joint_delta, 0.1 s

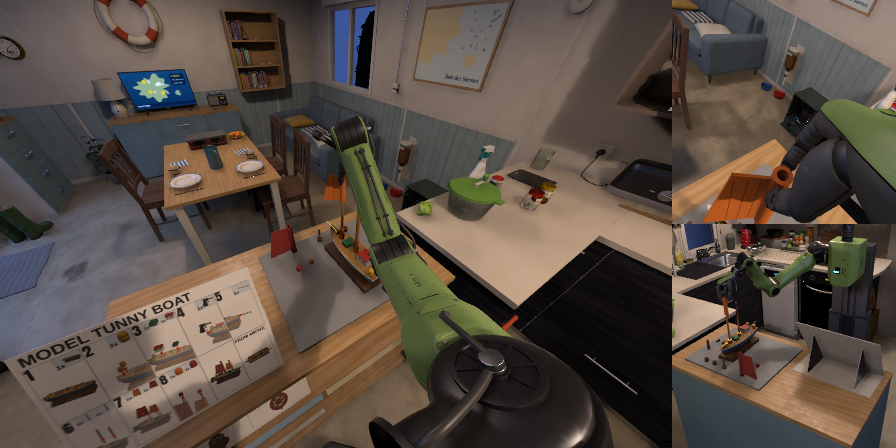R joints 53 29 89 -107 51, 630 -424 354, 27 9 -96, 44 -90 4, 4, tips 16 33 125, 16 61 126, 7 45 63, -10 43 56. Torso joints 838. Base. Head -34 40. Camera 120 -48 703, 63 -43 -64, -56 -83 0

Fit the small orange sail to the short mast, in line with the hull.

R495501501504502496t502517495i502484494m500499501r500500500 B500500500
